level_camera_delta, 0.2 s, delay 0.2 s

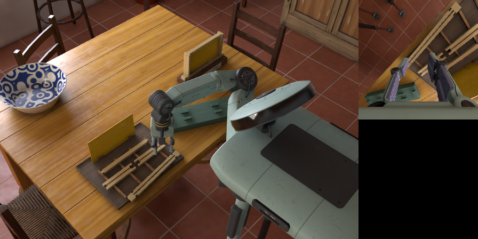R -49 1245 995, 1 100 0, -100 1 0, 47. Camera 1406, 1 74 68, 100 -1 0

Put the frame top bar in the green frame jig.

R485532483500534500500
